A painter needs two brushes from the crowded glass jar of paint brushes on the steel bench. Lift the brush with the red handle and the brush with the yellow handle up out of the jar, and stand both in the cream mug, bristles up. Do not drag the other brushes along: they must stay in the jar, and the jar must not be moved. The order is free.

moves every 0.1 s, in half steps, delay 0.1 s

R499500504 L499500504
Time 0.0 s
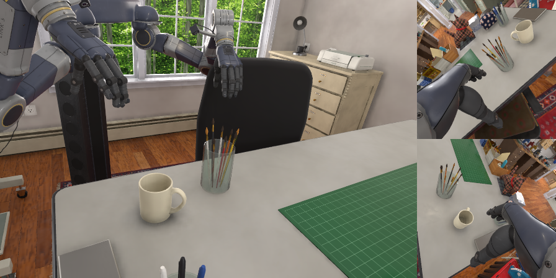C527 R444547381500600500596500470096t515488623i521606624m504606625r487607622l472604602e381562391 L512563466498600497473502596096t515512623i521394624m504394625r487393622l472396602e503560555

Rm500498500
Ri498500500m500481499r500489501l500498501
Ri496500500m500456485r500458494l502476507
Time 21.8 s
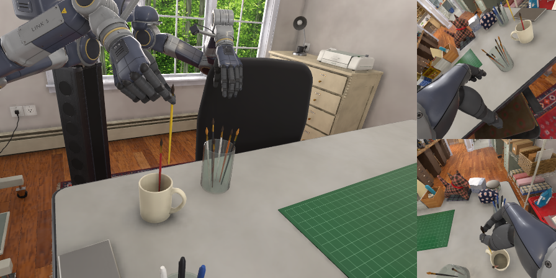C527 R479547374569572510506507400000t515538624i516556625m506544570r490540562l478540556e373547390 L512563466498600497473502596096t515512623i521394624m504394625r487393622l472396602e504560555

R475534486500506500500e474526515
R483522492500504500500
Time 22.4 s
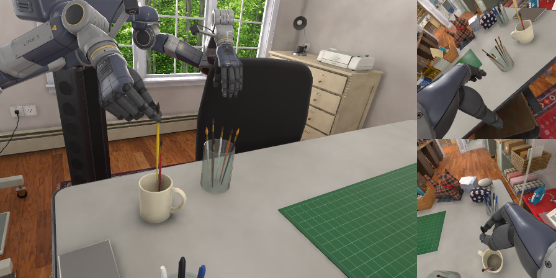C527 R475552371569572507503507400000t515538624i516556625m506544570r490540562l478540556e369552392 L512563466498600497473502596096t515512623i521394624m504394625r487393622l472396602e504560555

R498516501498500500500
R497532503496498499500t501502499
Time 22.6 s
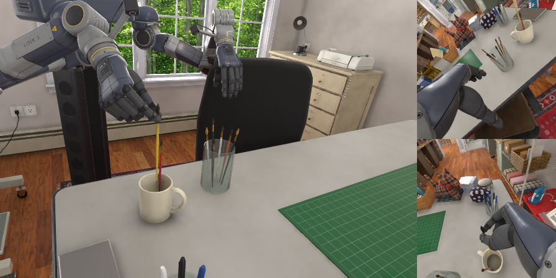C527 R475554371569572507503507400000t515538624i516556625m506544570r490540562l478540556e369553393 L512563466498600497473502596096t515512623i521394624m504394625r487393622l472396602e504560555

R498544501
R499556498e488534516
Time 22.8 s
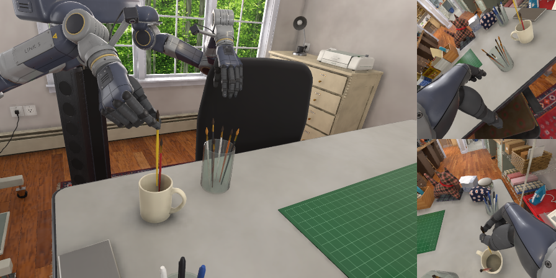C527 R475559371569572507504506400000t515538624i516556625m506544570r490540562l478540556e368557394 L512563466498600497473502596096t515512623i521394624m504394625r487393622l472396602e504560555

R499564496e490536518
R499566494e489540520
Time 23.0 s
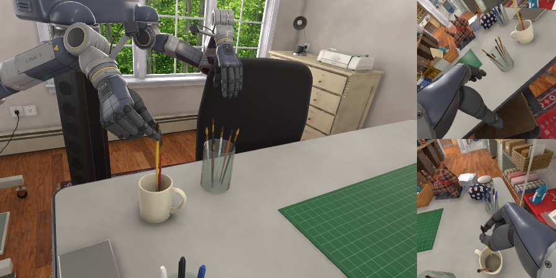C527 R475566370569572507504506400000t515538624i516556625m506544570r490540562l478540556e366561396 L512563466498600497473502596096t515512623i521394624m504394625r487393622l472396602e504559555

R501562494
R501548494
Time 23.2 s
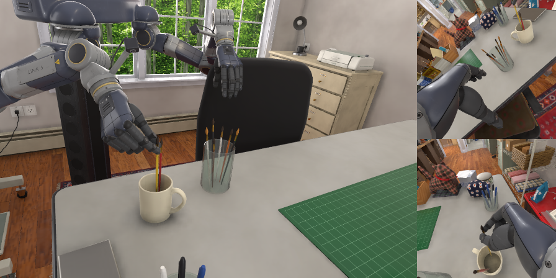C527 R475573369569572507504506400000t515538624i516556625m506544570r490540562l478540556e366565399 L512563466498600497473502596096t515512623i521394624m504394625r487393622l472396602e504559555

R500536498
R500524500
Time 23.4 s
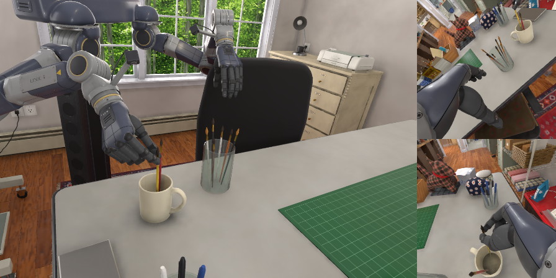C527 R475577369569572507504506400000t515538624i516556625m506544570r490540562l478540556e366568400 L512563466498600497473502596096t515512623i521394624m504394625r487393622l472396602e504559555

R498516501
R498508501
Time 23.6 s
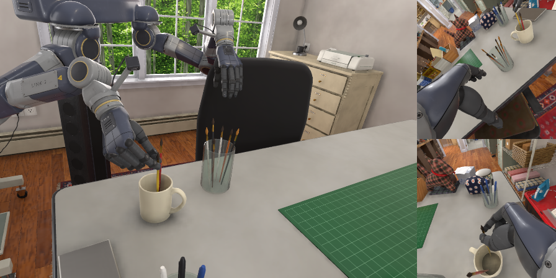C527 R475579369569572507504506400000t515538624i516556625m506544570r490540562l478540556e366570401 L512563466498600497473502596096t515512623i521394624m504394625r487393622l472396602e504559555

hold
Rt500501500i500499500
